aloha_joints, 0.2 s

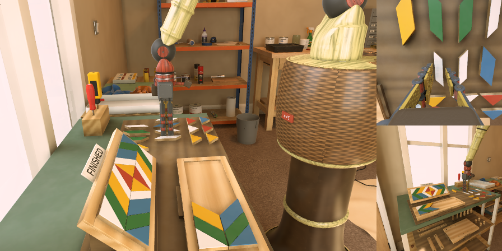R joints 17 36 39 79 0 27 -3, 593 -171 58, 0 0 -100, -26 -97 0, 29. Torso joints 373. Base. Camera 837 759 445, -31 -88 -37, -94 34 -1
[0.298, 0.621, 0.674, 1.371, 0.007, 0.471, -0.046, 0.22, 0.373, 0.000, 0.000, 0.000]

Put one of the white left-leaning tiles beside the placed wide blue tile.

[0.296, 0.630, 0.679, 1.368, 0.008, 0.460, -0.049, 0.22, 0.373, 0.000, 0.000, 0.000]
